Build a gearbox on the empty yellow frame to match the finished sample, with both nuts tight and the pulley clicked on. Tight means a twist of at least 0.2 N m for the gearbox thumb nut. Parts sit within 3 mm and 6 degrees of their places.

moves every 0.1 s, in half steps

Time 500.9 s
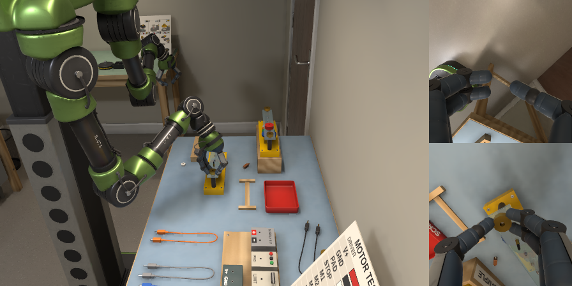C531 R492685520500600501414500551016t500483645i512516646m488518647e425659466 L435675698500600500589500546022t500520630i512481630m488481631e421649608

R497500501500542500500
R497500501500530500500
hold
hold
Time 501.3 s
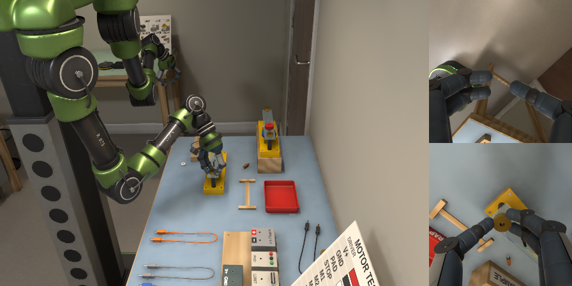C531 R492685519501600501425500567016t500483645i512516646m488518647e426658469 L435675698500600500589500546022t500520630i512481630m488481631e421649608

hold
hold
R498500499
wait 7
R500500500500486500500t500507498i500496499m500495498
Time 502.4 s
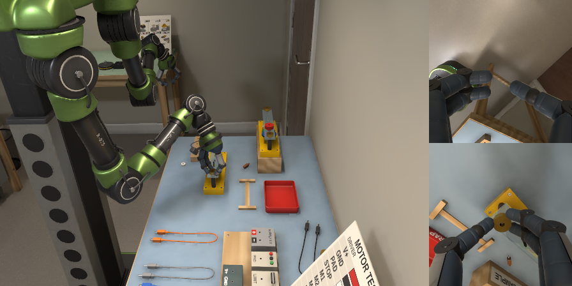C531 R492685519500600501425500567016t500483645i512516646m488518647e426658469 L435675698500600500589500546022t500520630i512481630m488481631e421649608

R499502502500470500500t500502500i500499500m500498500
R499502502500460500500t500499500i500501500m500501500
R500502500500456500500t500498500i500502500m500503500
R500502500500456500500t500497500i500504500m500504500
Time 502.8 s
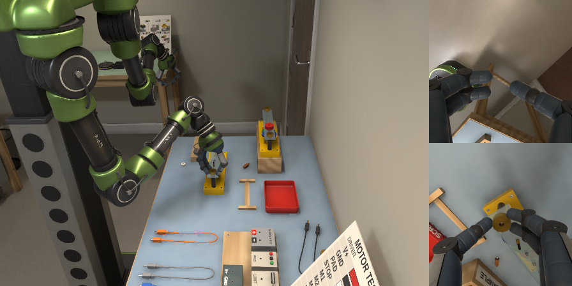C531 R492686520500600501412499548021t500480646i512518646m488519647e425658466 L435675698500600500589500546022t500520630i512481630m488481631e421649608

R500500500500456500500t500496500i500505500m500505500
R500500500501456498500t500495500i500506500m500504500
R498500499501456498500i500504500
R498500499500456500500
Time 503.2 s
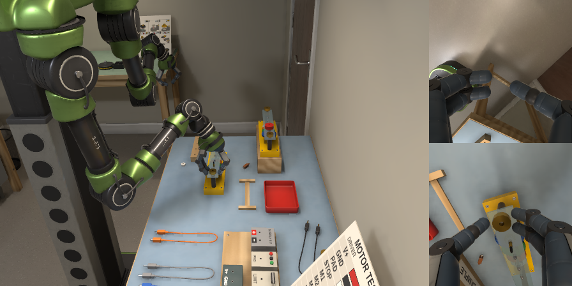C531 R493686520500600501403500523031t500476646i512523647m488524647e422659463 L435675698500600500589500546022t500520630i512481630m488481631e421649608

R498498499500456500500
R500500500500456500500
R500498500502456501500
R500500500502458501500
